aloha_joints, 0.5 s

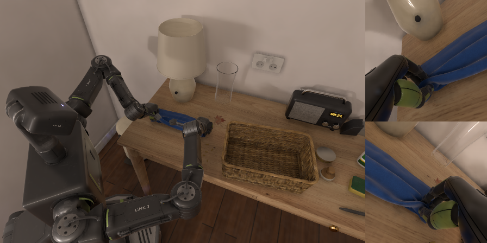R joints 90 9 -93 76 -113 45 -148, 576 118 30, 12 11 -99, 70 69 17, 0, tips 20 48 121, 21 63 127, 3 53 124, -12 50 122, -27 52 109. L joints 112 57 -119 138 54 -104 128, 396 295 28, 11 12 -99, -65 -74 -16, 0, tips 21 -49 120, 21 -63 127, 5 -54 124, -13 -51 122, -28 -53 109. Torso joints 225. Camera 263 -506 863, 23 64 -73, 93 -36 -3
[1.949, 0.991, -2.076, 2.413, 0.937, -1.809, 2.234, 0.00, 0.021, -0.049, 0.120, 0.021, -0.063, 0.127, 0.005, -0.054, 0.124, -0.013, -0.051, 0.122, -0.028, -0.053, 0.109, 1.563, 0.159, -1.618, 1.328, -1.971, 0.789, -2.575, 0.00, 0.020, 0.048, 0.121, 0.021, 0.063, 0.127, 0.003, 0.053, 0.124, -0.012, 0.050, 0.122, -0.027, 0.052, 0.109, 0.225]

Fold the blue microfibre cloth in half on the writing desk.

[1.945, 0.979, -2.067, 2.429, 0.950, -1.825, 2.257, 0.40, 0.014, -0.017, 0.124, 0.021, -0.073, 0.125, 0.004, -0.073, 0.126, -0.013, -0.071, 0.122, -0.027, -0.072, 0.109, 1.565, 0.180, -1.620, 1.362, -1.981, 0.795, -2.558, 0.40, 0.014, 0.017, 0.125, 0.021, 0.073, 0.126, 0.004, 0.073, 0.126, -0.012, 0.071, 0.121, -0.027, 0.071, 0.109, 0.225]
